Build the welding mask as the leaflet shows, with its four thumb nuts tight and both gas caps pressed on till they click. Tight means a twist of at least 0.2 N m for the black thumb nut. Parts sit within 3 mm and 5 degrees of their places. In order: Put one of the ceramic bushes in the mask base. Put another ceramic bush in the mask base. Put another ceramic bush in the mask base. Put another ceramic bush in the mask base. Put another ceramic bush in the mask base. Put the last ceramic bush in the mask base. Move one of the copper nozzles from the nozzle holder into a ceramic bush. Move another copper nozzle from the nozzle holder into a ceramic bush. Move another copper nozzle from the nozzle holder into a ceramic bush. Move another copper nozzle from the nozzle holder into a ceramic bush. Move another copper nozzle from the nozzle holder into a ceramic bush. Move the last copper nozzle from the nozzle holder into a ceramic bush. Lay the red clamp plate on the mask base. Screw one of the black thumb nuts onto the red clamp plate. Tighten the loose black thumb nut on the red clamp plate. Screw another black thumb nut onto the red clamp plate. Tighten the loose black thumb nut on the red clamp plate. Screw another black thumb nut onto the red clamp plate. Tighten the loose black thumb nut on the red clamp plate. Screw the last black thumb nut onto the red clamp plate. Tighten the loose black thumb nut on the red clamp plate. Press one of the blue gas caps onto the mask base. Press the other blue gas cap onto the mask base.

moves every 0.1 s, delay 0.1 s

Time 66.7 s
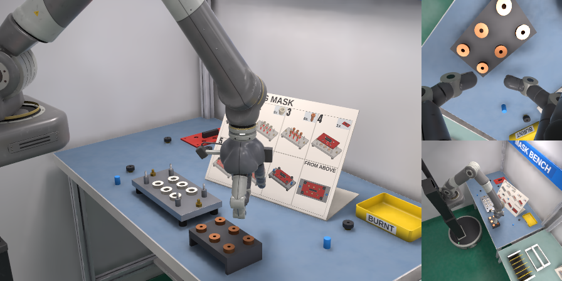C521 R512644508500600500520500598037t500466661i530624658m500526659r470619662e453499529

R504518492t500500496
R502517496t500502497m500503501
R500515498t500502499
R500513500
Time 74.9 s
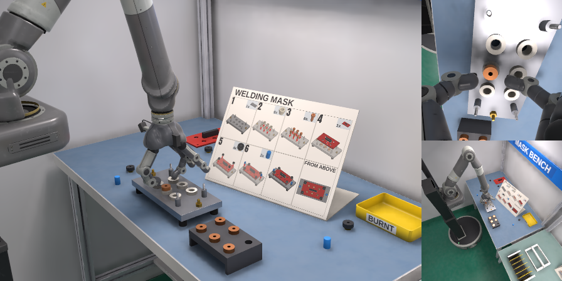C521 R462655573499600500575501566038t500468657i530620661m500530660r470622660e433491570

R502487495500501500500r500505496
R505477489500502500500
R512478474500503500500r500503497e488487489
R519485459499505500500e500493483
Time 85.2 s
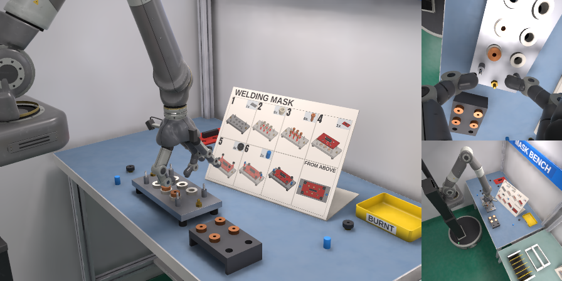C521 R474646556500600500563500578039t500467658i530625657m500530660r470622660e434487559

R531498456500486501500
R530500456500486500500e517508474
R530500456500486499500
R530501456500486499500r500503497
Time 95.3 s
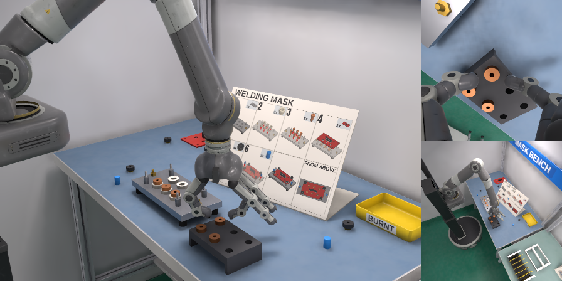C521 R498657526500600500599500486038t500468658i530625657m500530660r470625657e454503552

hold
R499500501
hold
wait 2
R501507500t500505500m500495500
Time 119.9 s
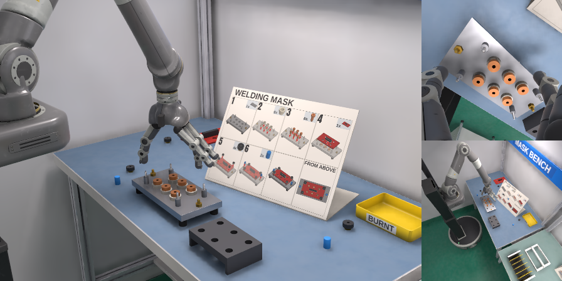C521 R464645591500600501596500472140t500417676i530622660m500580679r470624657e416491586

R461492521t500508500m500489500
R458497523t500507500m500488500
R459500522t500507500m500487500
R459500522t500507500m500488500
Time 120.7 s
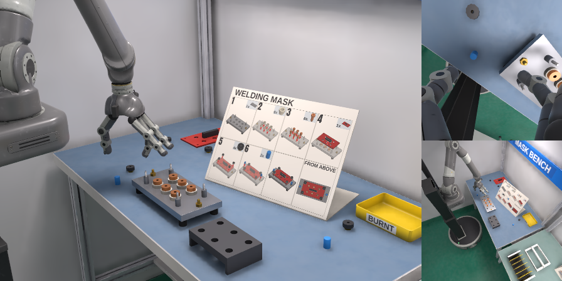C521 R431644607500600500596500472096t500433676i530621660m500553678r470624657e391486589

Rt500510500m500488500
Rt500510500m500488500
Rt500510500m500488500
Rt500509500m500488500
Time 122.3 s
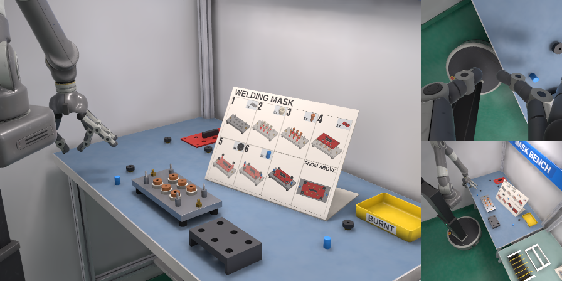C521 R385645620500600500599500515016t500475674i530619662m500514675r470621660e359486589

Ri500505496 B493499566
Ri500505496 B494500560
B495500551
Ri500503497 B496500542
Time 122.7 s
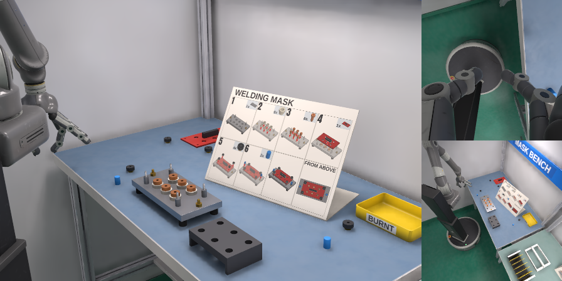C521 R364645619500600500594500534029t500472676i530623659m500525678r470625657e344486583

B497500531
R501500500 B498500519
B501500506
B510500494
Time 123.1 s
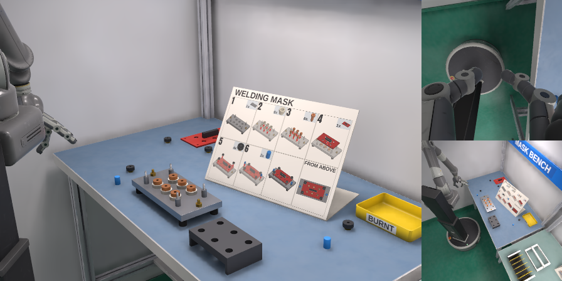C521 R355645618500600500591500542030t500472676i530624657m500526678r470625657e337486579

R501500501 B524499483
R501501502499501500500 B539499475
R502501503 B549499470
B554498465
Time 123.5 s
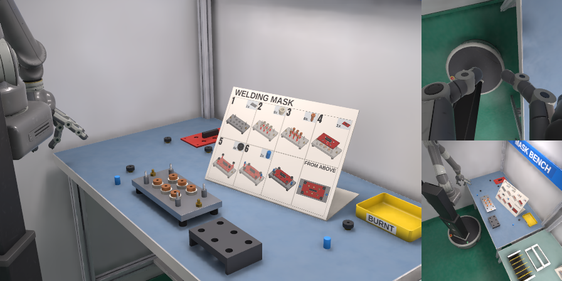C521 R363645631500600500593499536030t500472676i530624657m500526678r470625657e341486590

B553498464
B547498470
B536499477
B522499487
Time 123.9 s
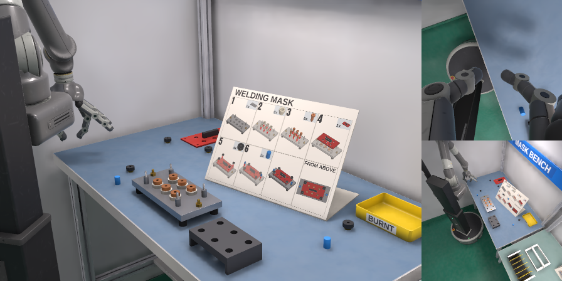C521 R380645652500600499597500526030t500472676i530624657m500526678r470625657e354486615

hold
hold
hold
hold
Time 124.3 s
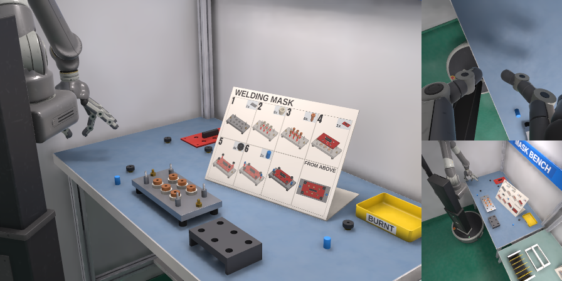C521 R382644655500600500597500525030t500472676i530624657m500526678r470625657e357486620

hold
hold
hold
hold
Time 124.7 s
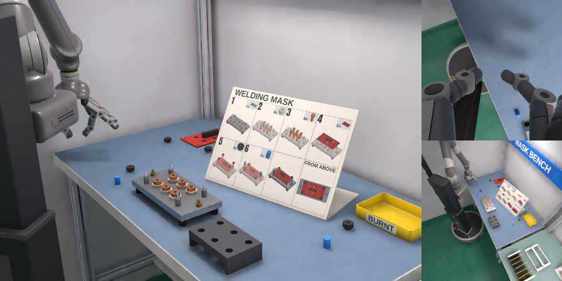C521 R382644655500600500597500525030t500472676i530624657m500526678r470625657e357486620

R511494505500504500500
R524489509500508500500
R537492514500511500500
R546498518500513500500
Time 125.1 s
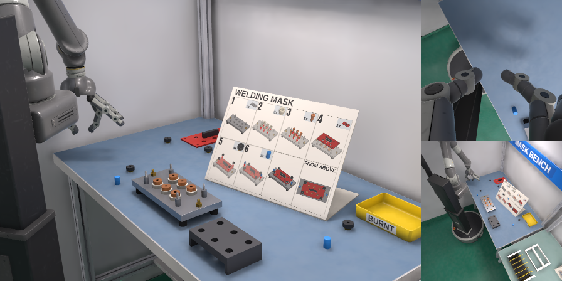C521 R389642658500600500599500516030t500472676i530624657m500526678r470625657e358486620

R550500520500514500500
R550500519500514500500
R550500519500514500500
R550500519500514499500
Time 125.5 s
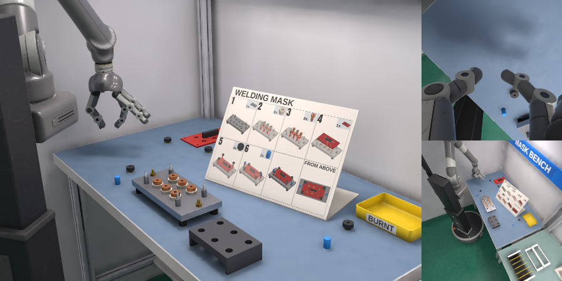C521 R411641667500600499600500495030t500472676i530624657m500526678r470625657e365491629

R549500520501514499500
R549500520501514500500
R550500519501514500500
R550500519501514499500
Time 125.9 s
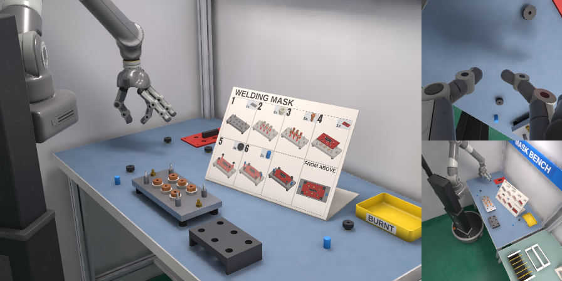C521 R432642677499600499596500473030t500472676i530624657m500526678r470625657e374500639

R549500519500514499500
R548500519500513500500
R550500520501513500500
R550500520501514499500
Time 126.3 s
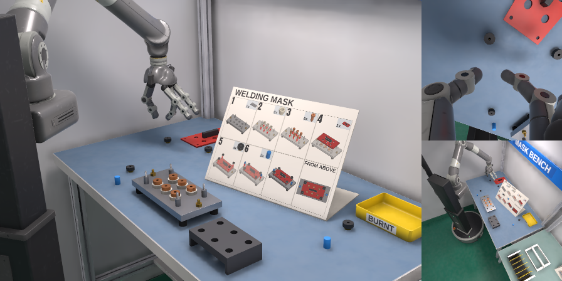C521 R454642687499600499589500454030t500472676i530624657m500526678r470625657e384511647

R549500519501514499500
R549501519501514499500
R549505519501514499500
R548510519501514500500
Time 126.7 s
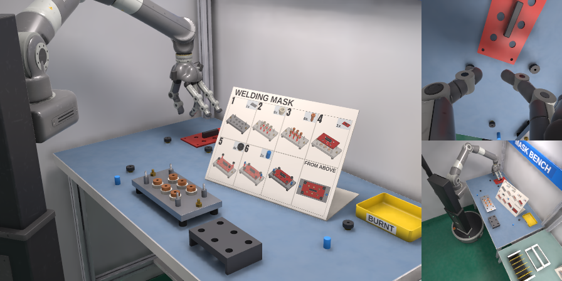C521 R475642697500600499576499435030t500472676i530624657m500526678r470625657e398525652

R543521517501514500500
R536530514501513499500
R522533509502510499500
R509528504502507499500
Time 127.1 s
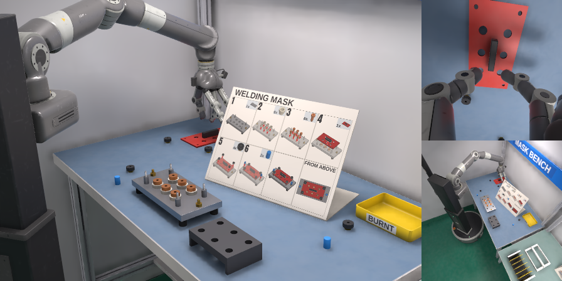C521 R492652704499600498562499421030t500472676i530624657m500526678r470625657e415546653

R502516501502504499500
R499505501
hold
hold
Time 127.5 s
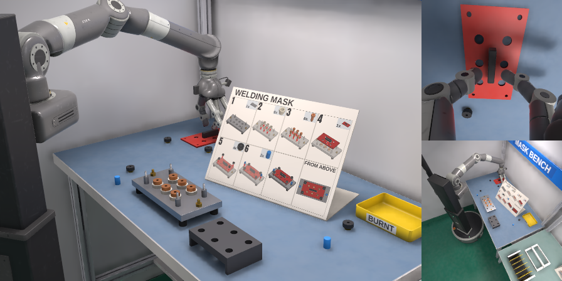C521 R493658705499600500557500418030t500472676i530624657m500526678r470625657e418552653

hold
hold
R500500501
hold
hold
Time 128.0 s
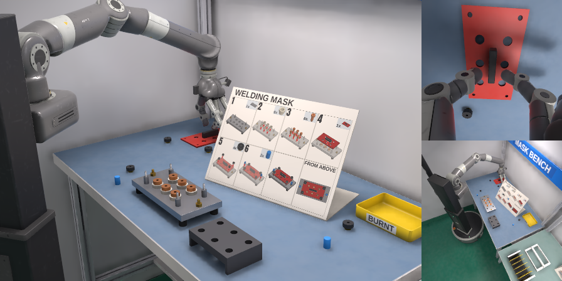C521 R493658705500600501558501418030t500472676i530624657m500526678r470625657e418552653

hold
R501511500t500505500m500495500
R501521499499500500500
R501520499t500505500m500495500e502517500
R501511500t500505500m500495500e500511501
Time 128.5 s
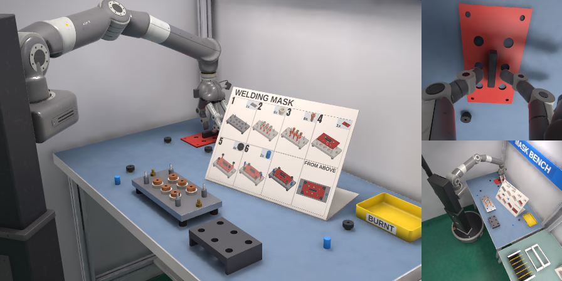C521 R493663705500600500558500418024t500475676i530624657m500523678r470625657e419556652

R500504499t500505500m500495500
R500501500t500505500m500495500
Rt500505500m500495500
Rt500501500m500495500
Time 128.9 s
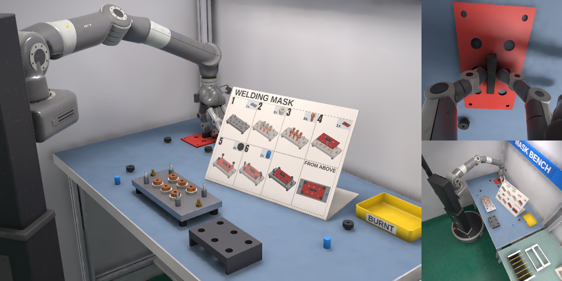C521 R493666705500600500558500418013t500480676i530624657m500517678r470625657e419558653

Rt500504498m500493497r500499501
Rt500515493i500495505m500477489r500494505
Rt500525488i500493506m500464479r500493506
Rt500528486i500493506m500460476r500492506
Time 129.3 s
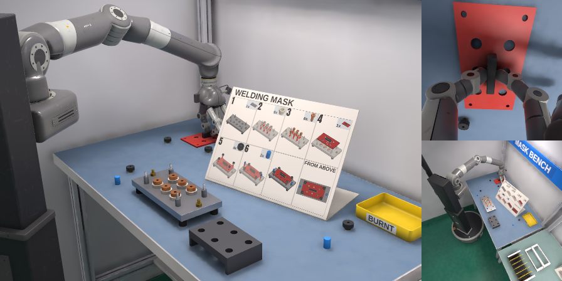C521 R494666705500600500558500418009t500482676i530624658m500514678r470623658e419559653

Ri500492506r500492506
Ri500492506r500492506
Ri500492506r500492505
Ri500492505r500492505
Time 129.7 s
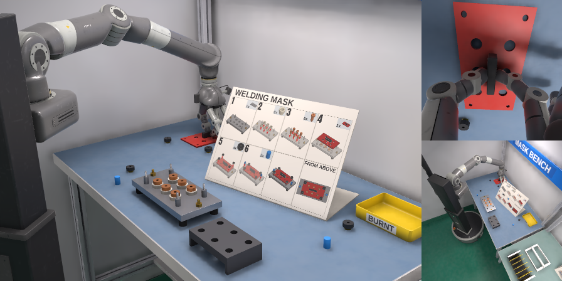C521 R493666705500600499558500418007t500483675i530614666m500514677r470614665e419559653

Ri500492505r500492505
R501498499i500493504r500492505
Ri500493504r500492505
Rr500491504
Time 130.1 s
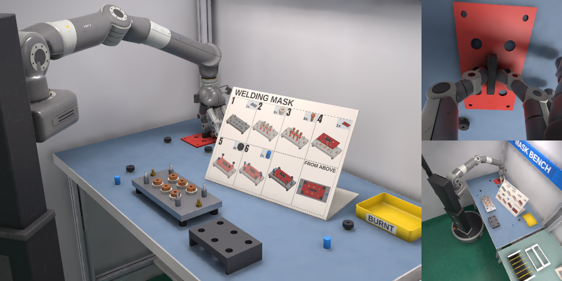C521 R494666705500600499558500418007t500483675i530605672m500514677r470604671e419559653

hold
Ri500497501m500460476r500495502
R499493500
R499483500500499500500i500497501
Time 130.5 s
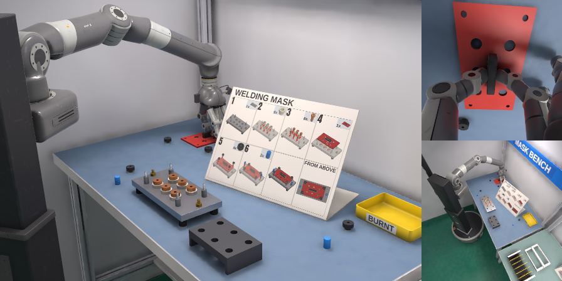C521 R494666705500600499558500418007t500483675i530600674m500514677r470595676e419558653

R500470500500496500500i500496501
R500458500500493500500
R500449500500490500500
R499446500500489500500
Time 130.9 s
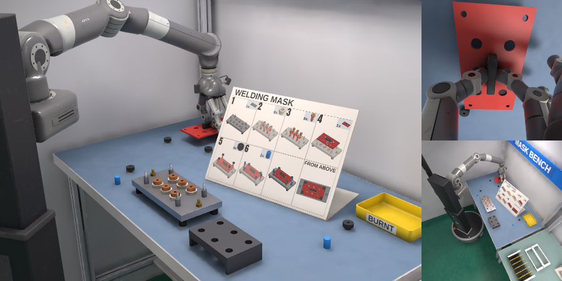C521 R494654705500600500562500422007t500483675i530595676m500514677r470594676e417550653

R500446500500489500500
R500445500499489500500
R500445499499490500500
R500445500499489501500
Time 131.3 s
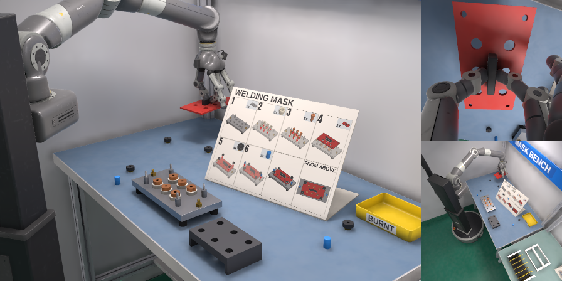C521 R494631705501600500574500433007t500484675i530594676m500514677r470594676e415535650

R499446497499489501500
R499447491500489500500e495474491
R496453480500489500500
R493463466500489501500
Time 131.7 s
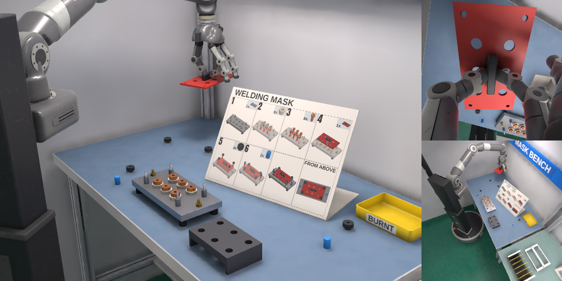C521 R494608703501600500584500446007t500484675i530594676m500514677r470594676e414523646

R491474456499490501500
R491484450499490500500
R490491449499489500500
R489496448499489501500
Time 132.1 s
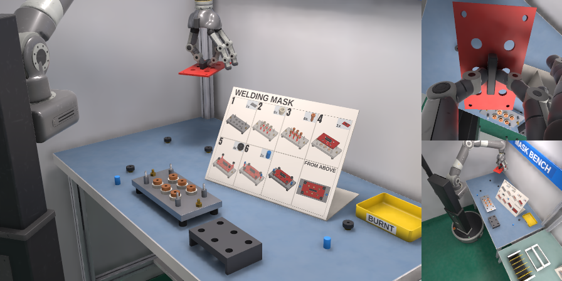C521 R491596685501600501592500461007t500484675i530594676m500514677r470594676e406506638

R489498447499489501500
R490499447499489500500
R489499447499489500500
R489499447499490500500
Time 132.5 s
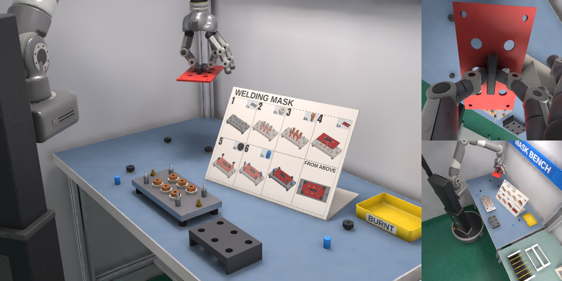C521 R488595662501600501597500477007t500484675i530594676m500514677r470594676e401492626

R490499447499490500500e493480475
R490499447499489501500
R489499448499489501500
R490498448499490500500
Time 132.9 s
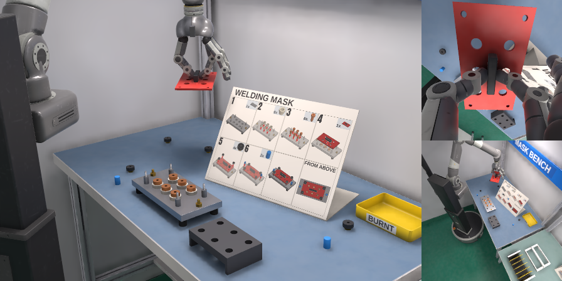C521 R484595638501600501600499494007t500484675i530594676m500514677r470594676e399482613

R490498447499490500500
R490499448499489501500
R490500448499490501500
R490501448500490500500
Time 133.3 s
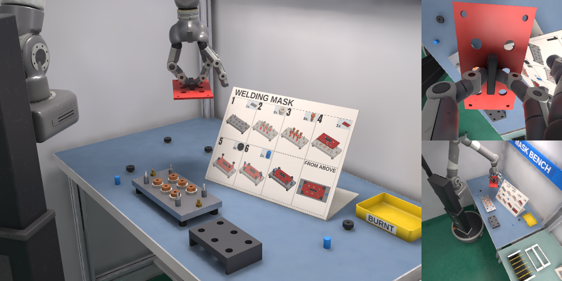C521 R481595615500600500599499510007t500484675i530594676m500514677r470594676e397474599

R490506449500489500500
R490513450499489500500
R492524458499490500500
R494535468499490500500
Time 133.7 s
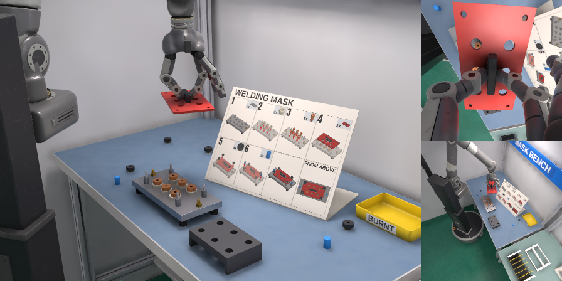C521 R477599592501600501596499527007t500484675i530594676m500514677r470594676e397471587

R496544480499490500500
R499549492499490500500
R500552498500489500500
R500552501500489500500
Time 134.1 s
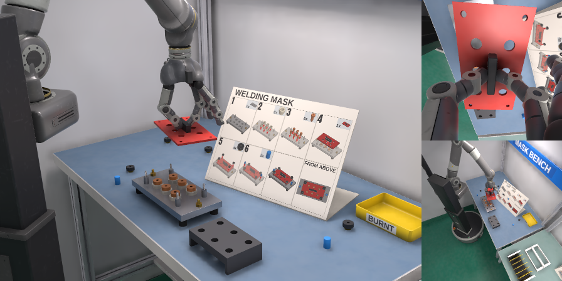C521 R476618582500600500591500542007t500484675i530594676m500514677r470594676e410476593

R499548500500490499500e537523509
R500541501500492499500e532521504
R499528501500494499500e522514498
R500511501e509506497
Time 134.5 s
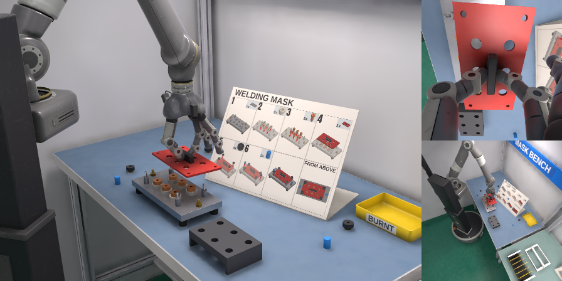C521 R476639582499600499583501555007t500484675i530594676m500514677r470594676e426486598

Re501500498
hold
hold
hold
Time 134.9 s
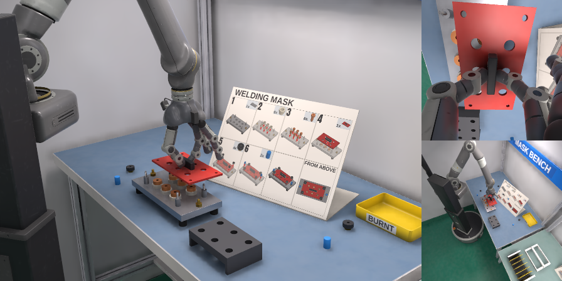C521 R476642582500600500582500557007t500484675i530594676m500514677r470594676e429487597

hold
R494499497501500499500
R488500493
R485501490501500499500
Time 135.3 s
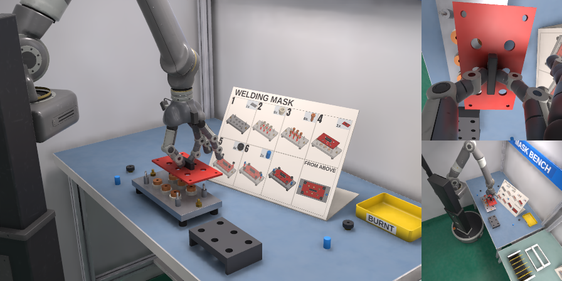C521 R475643582501600500582499557007t500484675i530594676m500514677r470594676e429487596

R484502491
R487504492500500499500
R490505494500500499500
R493503496
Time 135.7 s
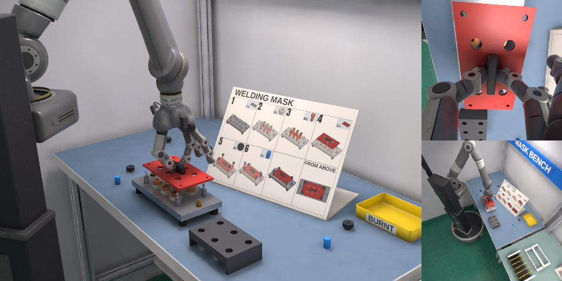C521 R469644578502600501582498557007t500484675i530594676m500514677r470594676e429485591

R496502498
hold
hold
hold
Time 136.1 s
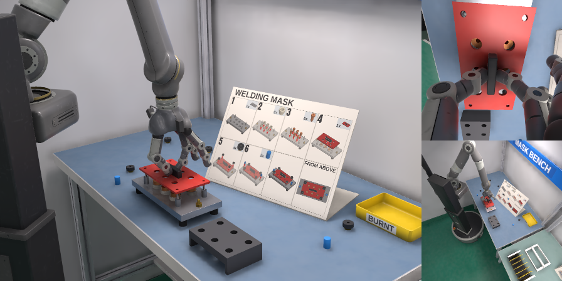C521 R467646577502600501582497557007t500484675i530594676m500514677r470594676e430485589

hold
hold
R499500500500500499500
hold
hold
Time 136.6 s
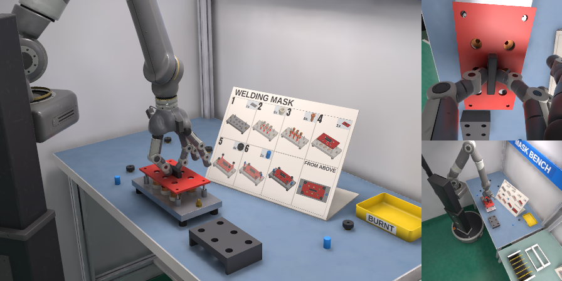C521 R467646577503600501582497557007t500484675i530594676m500514677r470594676e430485588

hold
R501500500
R501501499
R501503499
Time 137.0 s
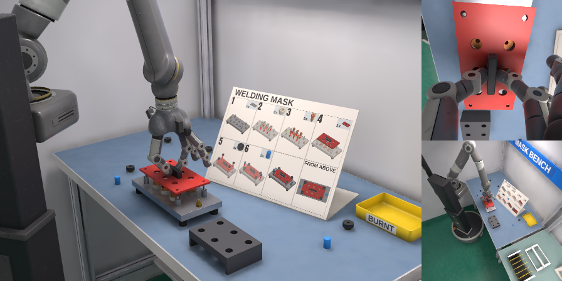C521 R467646577503600501582497557007t500484675i530594676m500514677r470594676e430485588

R500505500
R500507500
R499508500
R499506500
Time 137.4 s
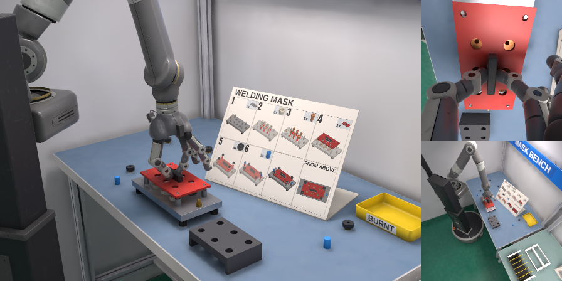C521 R467649576503600501582497557007t500484675i530594676m500514677r470594676e433487587

R500504500
R500502500
hold
hold
Rt500514494m500478490
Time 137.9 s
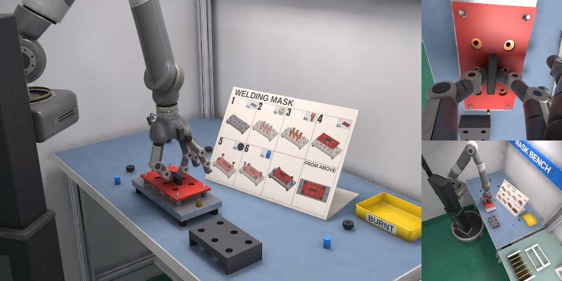C521 R467651576503600501582497557007t500483675i530594676m500514678r470594676e435488586

Rt500499500m500499500
Rt500498500m500501500
R500499500500500501500t500497500m500502500
R500497500t500497500m500503500
R500495500t500492500i500509496m500508500r500509496
R499493500t500485501i500519490m500516500r500519490
